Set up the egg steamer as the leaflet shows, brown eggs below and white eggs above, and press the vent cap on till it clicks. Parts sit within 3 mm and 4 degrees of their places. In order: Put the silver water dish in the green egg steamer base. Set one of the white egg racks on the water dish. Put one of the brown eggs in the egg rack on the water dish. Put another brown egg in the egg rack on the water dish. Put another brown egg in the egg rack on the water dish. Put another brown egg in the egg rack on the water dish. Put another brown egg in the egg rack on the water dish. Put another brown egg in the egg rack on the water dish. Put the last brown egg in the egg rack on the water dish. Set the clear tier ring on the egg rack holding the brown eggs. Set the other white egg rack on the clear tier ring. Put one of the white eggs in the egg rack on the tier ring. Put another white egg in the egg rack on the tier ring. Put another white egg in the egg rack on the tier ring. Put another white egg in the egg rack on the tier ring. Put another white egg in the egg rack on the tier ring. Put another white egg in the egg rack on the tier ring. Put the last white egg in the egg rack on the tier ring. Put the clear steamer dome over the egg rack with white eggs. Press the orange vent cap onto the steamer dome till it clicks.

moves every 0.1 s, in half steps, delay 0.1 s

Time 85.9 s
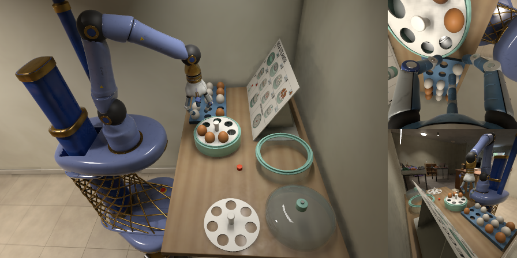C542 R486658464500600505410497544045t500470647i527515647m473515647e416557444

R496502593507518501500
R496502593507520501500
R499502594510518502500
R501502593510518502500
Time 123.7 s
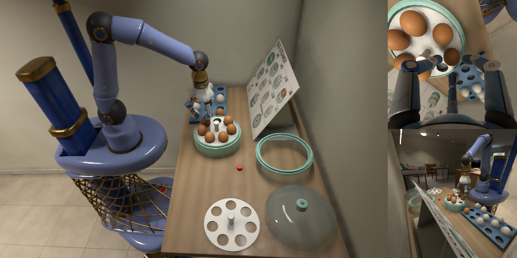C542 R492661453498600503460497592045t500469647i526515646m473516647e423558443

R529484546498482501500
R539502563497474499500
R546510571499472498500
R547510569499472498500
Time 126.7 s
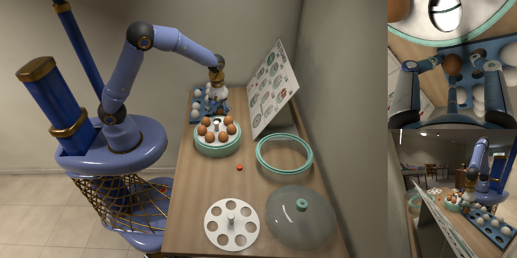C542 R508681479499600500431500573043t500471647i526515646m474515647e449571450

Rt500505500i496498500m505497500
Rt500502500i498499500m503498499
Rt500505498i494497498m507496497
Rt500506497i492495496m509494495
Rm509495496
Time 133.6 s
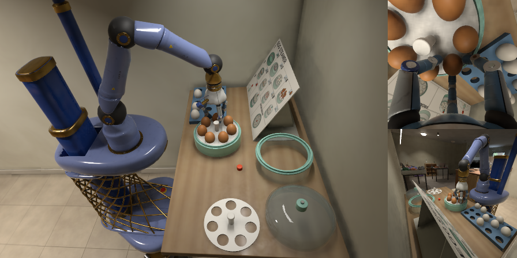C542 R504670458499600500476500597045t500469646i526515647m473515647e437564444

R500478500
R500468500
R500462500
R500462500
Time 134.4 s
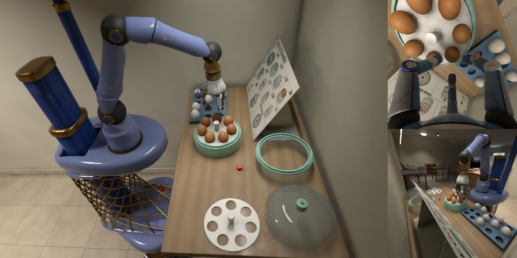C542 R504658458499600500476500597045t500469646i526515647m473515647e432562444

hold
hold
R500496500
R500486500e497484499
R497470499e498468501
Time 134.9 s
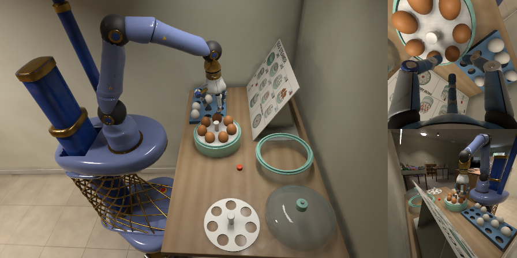C542 R504657458499600500476500597045t500469646i526515647m473515647e432560444

R499458498e496458500
R500448500e496458500
R500450500e496458500
R500458500e498458501
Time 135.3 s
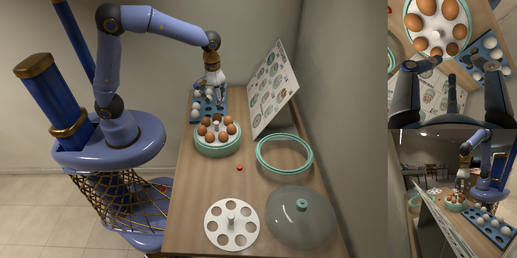C542 R504646458499600500476500597045t500469646i526515646m473515647e431551444

R500460500e500458500
R500458500e499458498
R500460500e499458498
R500462500e500460500
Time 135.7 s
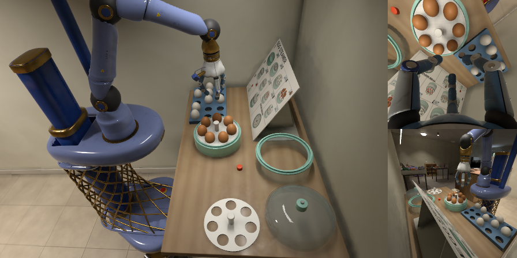C542 R504637458499600500476500597045t500469646i526515647m473515647e431542444

R500462500e500460500
R500468500e502460499
R500482500e503470501
hold
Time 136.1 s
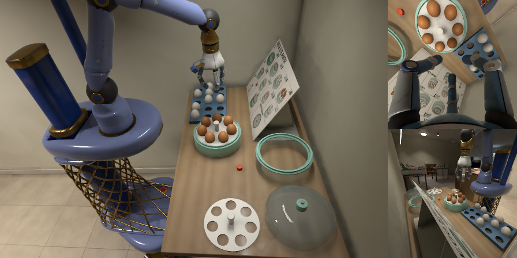C542 R504631458499600500476500597045t500469646i526515646m473515647e432534444

hold
hold
hold
hold
B501497500
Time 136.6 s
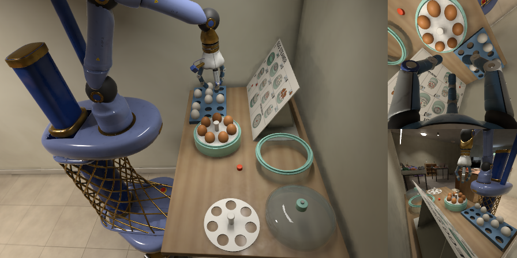C542 R504631458499600500476500597045t500469646i526515647m473515647e432534444

B505487500
B511473500
B515460501
B518453501
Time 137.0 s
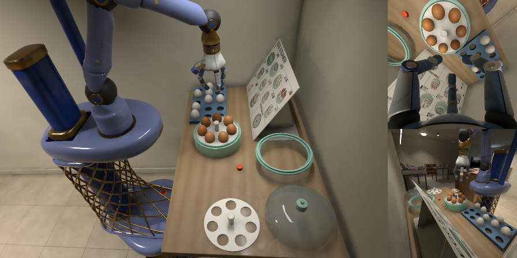C542 R506631449499600500476500597045t500469646i526515647m473515647e435534432

B520449501
B520448501
B518453500
B515461500
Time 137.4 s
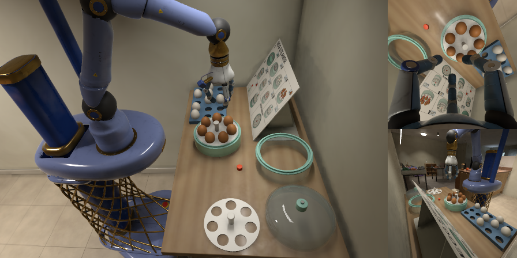C542 R511631426499600500476500597045t500469646i526515647m473515647e440534410

B510473500
B505487500
hold
hold
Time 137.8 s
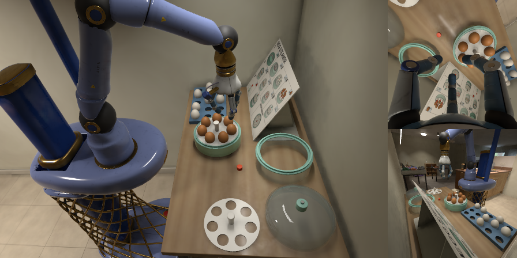C542 R514631416499600500476500597045t500469646i526515646m473515647e442534402

hold
hold
hold
R506502499t500498500i502501500m499501500
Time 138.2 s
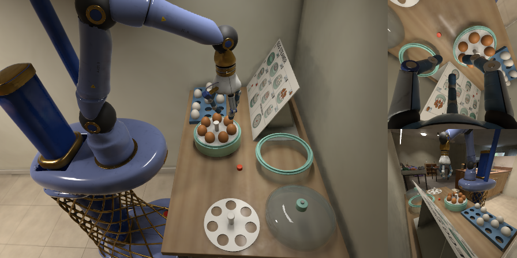C542 R514631416499600500476500597045t500469646i526515647m473515647e442534402

R516508497t500493500i507504500m494504500
R531516492t500487500i511506500m489507500
R546522485t500484500i515508500m485509500
R563530479500502500500t500482500i516509500m484509500
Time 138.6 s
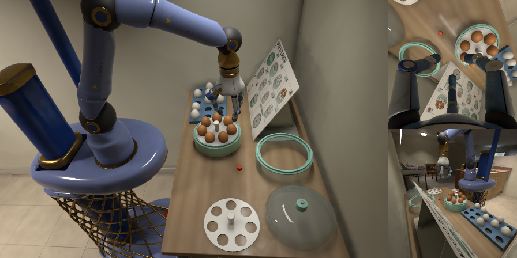C542 R519633415498600500476500597062t500460647i534520647m466519647e448537401

R576538477t500482500i517510500m484509500
R583542478501502497500t500482500i516510500m484509499
R584542477
R586540476
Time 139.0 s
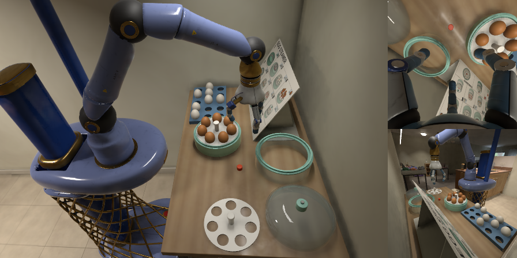C542 R536641410498600500477499597106t500438647i553531647m448530647e464548399

R587540478499502498500m497502500
R582542481i501500500
R574542482
R556542487500502496500
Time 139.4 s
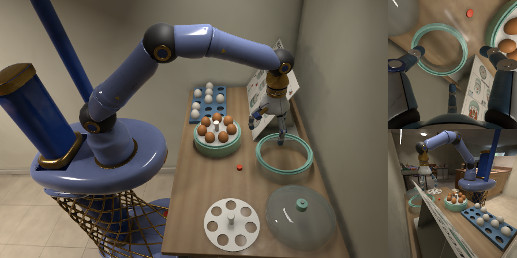C542 R554651406497600500478499598115t500435647i556533647m443533647e479565398

R538542491
R524540495
R516542497
R508542498
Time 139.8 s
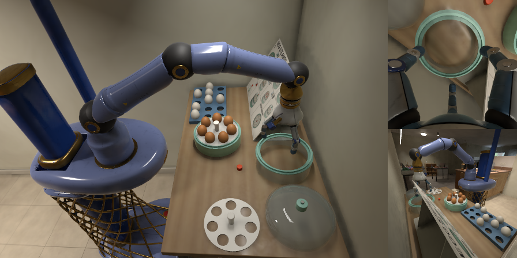C542 R561660404499600500479500598115t500434647i557533647m443533647e485574398

R501540497
R501532497
R499524498
hold
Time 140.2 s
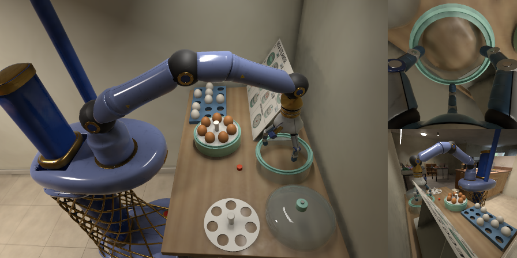C542 R562667404499600500479500598115t500434647i557533647m443533647e486577398

R500502500
hold
hold
hold
R498502501
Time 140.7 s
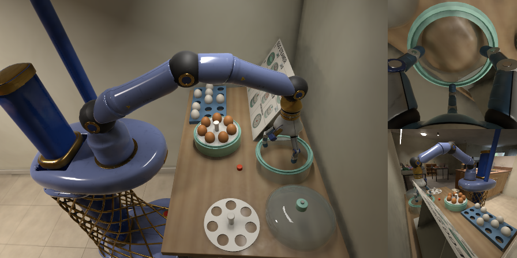C542 R562669404499600500479500598115t500434647i557533647m443533647e486578398

R498508501
R500518500
R500524500
R500526500
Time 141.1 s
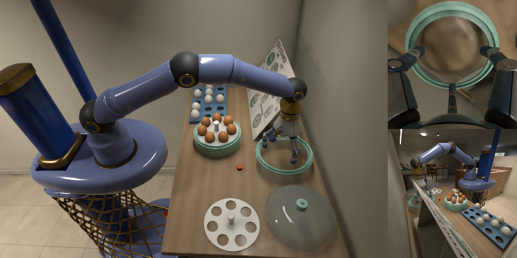C542 R562672404499600500479500598115t500434647i557533647m443533647e487579398

R500524500
R500518500
R500512500
hold
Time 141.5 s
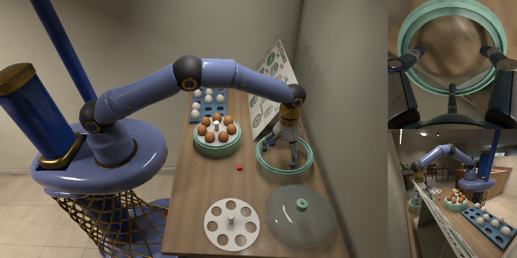C542 R562676404499600500479500598115t500434647i557533647m443533647e488581398

hold
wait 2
Rt500497500i503501500m498501500
Rt500492500i507504500m493504500
Rt500488500i512507500m489507500
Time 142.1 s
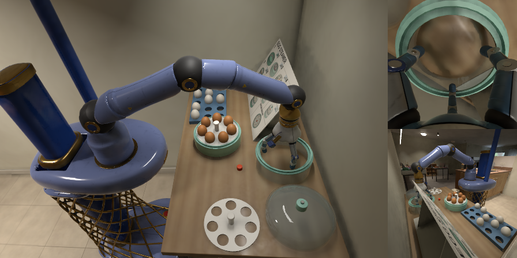C542 R562677404499600500479500598118t500433647i558533647m442534647e488581398

Rt500489501i512507500m488507500
hold
Rt500496500i505503499
Rt500493498i506503498m494503498
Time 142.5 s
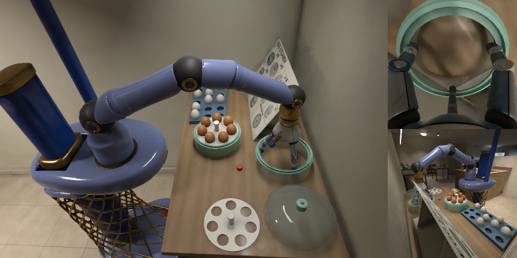C542 R562677404499600500479500598138t500423648i566539649m433539649e488581398

R500502500i507504497m493503497
Rt500492497i508504497m492503497
R499502498t500492496i509505495m491504496
Rt500491496m491505496
Rt500490495i510506494m490505495
Rt500489496i512507495m489506495
Rt500489495i513507494m489506494
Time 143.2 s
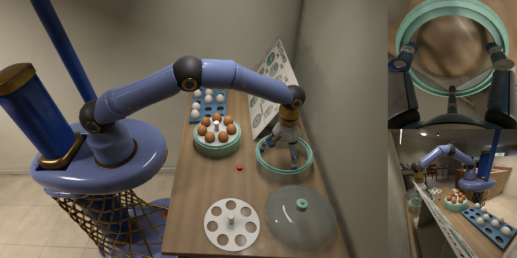C542 R562677404499600500479500598138t500422648i566538649m433538649e488581398

R500496500t500488495i513508493m488507493
R500492500i514508492m487507493
R500486500t500489496i515509492m486508493
R500484500t500490497i516510492m485509493
R500486500i517511491m484510492
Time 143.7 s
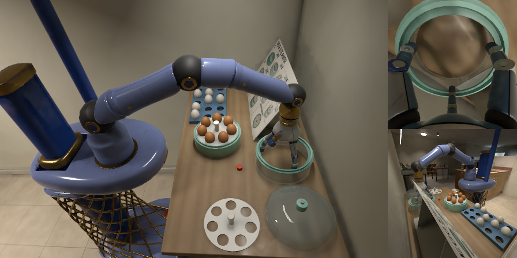C542 R562675404499600500479500598138t500422647i566538648m433538648e487580398

R502488499t500491497i518511491
Rt500490496i519511490m483510491
R500496500m482510490
Rt500488495i520511489m481509490
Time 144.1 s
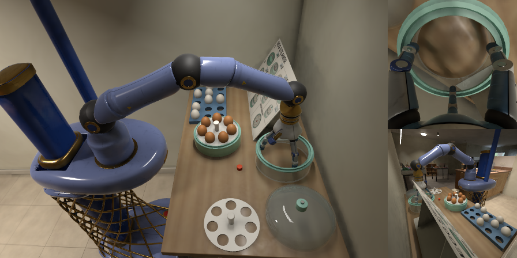C542 R562674404499600500479500598138t500424649i567540648m433540648e487580398

Ri520510488m480509489
Ri521510488
Ri522511487m479509488
Rt500487495i523511487m478509488
Rt500486494i523511486m477510487
R500496500i524511485
R500490500i525511485m476510486
R497480499i526512484m475510485
R497466499i527512484
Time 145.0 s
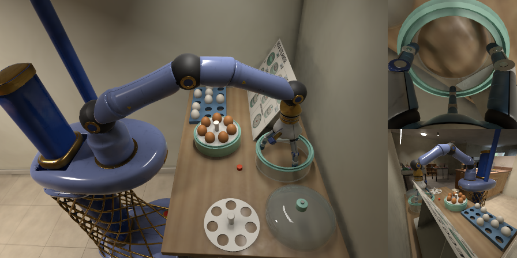C542 R562672404499600500479500598138t500424648i567540648m433540648e487578398

R498454501m474511485
R498448501i528513483m473511485
R497446499m472511484
R496444497i529513482m472511483
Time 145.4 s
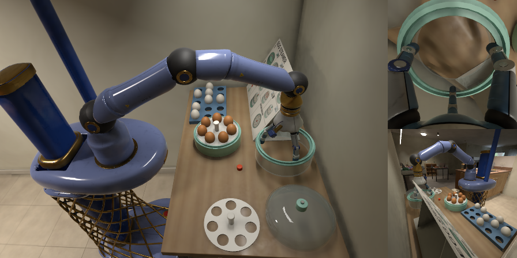C542 R562662404500600500479500598138t500424648i567540648m433540649e484573398

R495446498i530513481m471511482
R490446503t500487495i531513480m471511481
R484448503m470511481
R472454507i532513479m470511480
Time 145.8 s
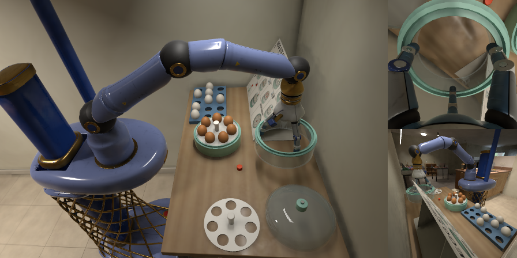C542 R560651404500600500479500598138t500424648i567540648m433540648e481567398

R460460508i533513478m469512480
R446472513i534514478m468512480
R437484517m468512479
R434492519i535514477m467512479
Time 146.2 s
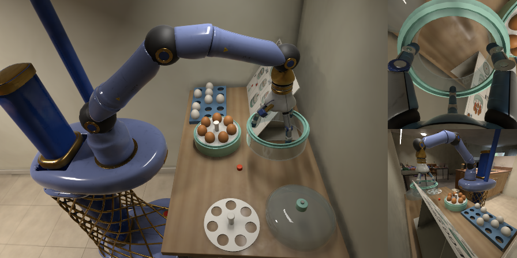C542 R552644406500600500479500598138t500424648i566540648m433540648e474558398

R431496518t500487495i535514476m467512477
R433498517i536514475m467512476
R435498518m473511478
R438498523i521510481m480510482
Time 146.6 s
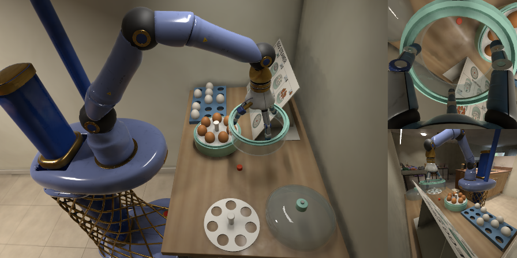C542 R535643410500600500479500598142t500428649i586546640m420542644e461545399

R441498529i514507486m483509484
R446498535i511506488m485507485
R450498539t500482494i510506490m487505487
R454498542t500480494i508506492m490505488
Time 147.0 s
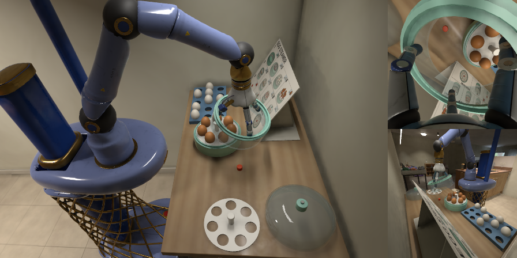C542 R523643417500600500479500598142t500427648i586545639m421543643e453540402

R457498545t500483494i505504495m494504492
R462498545t500484493i505504495m494504493
R465498548t500485493i504504497m493505495
R465500548i502503498m493506496
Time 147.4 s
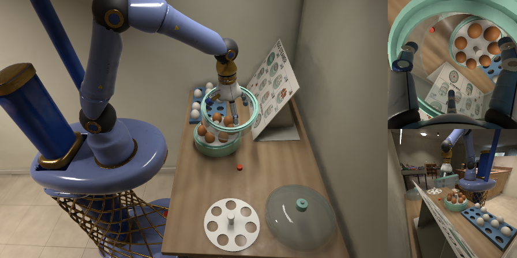C542 R514643427500600500479500598142t500422648i581545641m425540642e448537405

R463500547t500483492i501502499
R463498547i499502500m496506498
R466500545i499502500m498505499
R476508534i498501500m499504499
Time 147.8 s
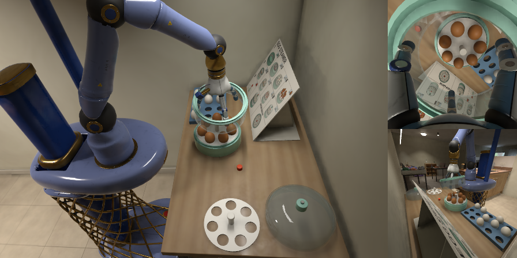C542 R506643436500600500479500598142t500416646i578544643m422542642e445536408

R485516520i498500501m500504500
R494522510t500493496i498500501m501503500
R497524504t500495497i498500501m501503501
R500524500t500497499i498500501m502502501e511506510
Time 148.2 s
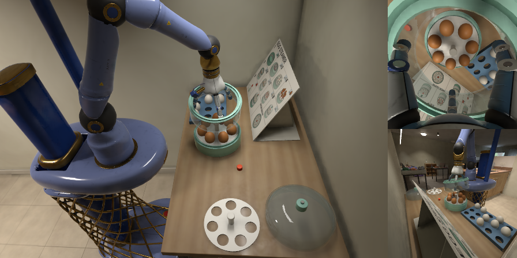C542 R503647442499600500479500598142t500411643i574543645m425544644e446537410

R499524498t500499500i498500501m502501501
R500524500t500502501m502499501
R502524499t500504501i499500500m502498501
R500526500t500504502m501498501
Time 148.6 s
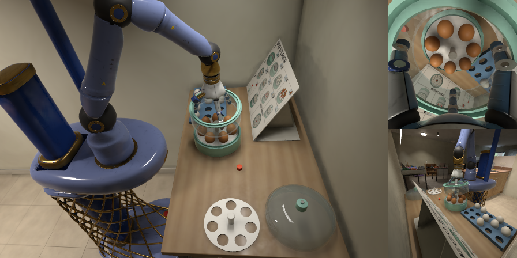C542 R503653442499600500479500598142t500411644i571542646m428544646e449538412

R498524501t500503502i500499500m501498501
R500520500t500503501
R499516498m500499500
Rt500501500m499499499
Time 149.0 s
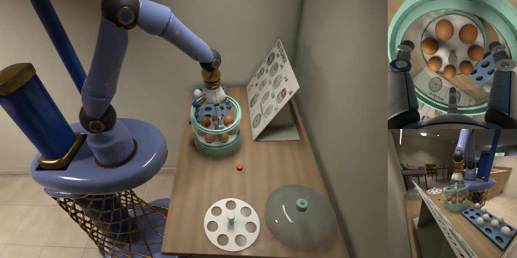C542 R503658442499600500479500598142t500417646i570541647m430542647e452540412

R500500500i502501499
hold
Rm497501499
Ri503501499
